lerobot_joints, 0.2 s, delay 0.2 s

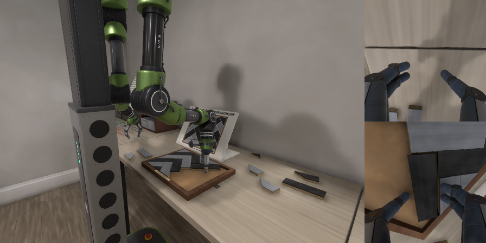R joints -9 -15 93 -16 -99 -37, 333 -192 838, 16 17 -97, 67 70 23, 59, tips 0 -39 145, 12 38 147, -12 37 147. L joints 70 -19 98 39 -72 96, 227 445 860, -3 0 -100, 100 -6 -3, 59, tips 0 39 146, 12 -38 146, -12 -38 146. Torso joints 811. Base. Camera -252 -744 1235, 61 77 -21, 78 -62 -1
{"right_j1.pos": -8.7, "right_j2.pos": -14.8, "right_j3.pos": 92.6, "right_j4.pos": -16.0, "right_j5.pos": -99.0, "right_j6.pos": -37.3, "right_grip.pos": 47, "right_thumb_x.pos": 0.0, "right_thumb_y.pos": -38.8, "right_thumb_z.pos": 145.2, "right_index_x.pos": 11.5, "right_index_y.pos": 37.6, "right_index_z.pos": 146.9, "right_middle_x.pos": -11.5, "right_middle_y.pos": 37.4, "right_middle_z.pos": 146.5, "left_j1.pos": 70.1, "left_j2.pos": -18.9, "left_j3.pos": 98.3, "left_j4.pos": 38.8, "left_j5.pos": -71.7, "left_j6.pos": 96.4, "left_grip.pos": 47, "left_thumb_x.pos": 0.0, "left_thumb_y.pos": 38.8, "left_thumb_z.pos": 146.0, "left_index_x.pos": 11.5, "left_index_y.pos": -37.6, "left_index_z.pos": 146.5, "left_middle_x.pos": -11.5, "left_middle_y.pos": -37.6, "left_middle_z.pos": 146.5, "t1.pos": 810.8, "forward.pos": 0.0, "left.pos": 0.0, "turn_left.pos": 0.0}

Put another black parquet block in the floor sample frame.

{"right_j1.pos": -9.8, "right_j2.pos": -13.8, "right_j3.pos": 91.7, "right_j4.pos": -15.6, "right_j5.pos": -99.4, "right_j6.pos": -36.3, "right_grip.pos": 49, "right_thumb_x.pos": 0.0, "right_thumb_y.pos": -40.4, "right_thumb_z.pos": 145.4, "right_index_x.pos": 11.5, "right_index_y.pos": 38.0, "right_index_z.pos": 146.9, "right_middle_x.pos": -11.5, "right_middle_y.pos": 37.8, "right_middle_z.pos": 146.6, "left_j1.pos": 70.1, "left_j2.pos": -18.9, "left_j3.pos": 98.3, "left_j4.pos": 38.8, "left_j5.pos": -71.7, "left_j6.pos": 96.4, "left_grip.pos": 47, "left_thumb_x.pos": 0.0, "left_thumb_y.pos": 38.6, "left_thumb_z.pos": 146.0, "left_index_x.pos": 11.5, "left_index_y.pos": -37.6, "left_index_z.pos": 146.5, "left_middle_x.pos": -11.5, "left_middle_y.pos": -37.5, "left_middle_z.pos": 146.5, "t1.pos": 810.8, "forward.pos": -0.1, "left.pos": 0.0, "turn_left.pos": 0.0}
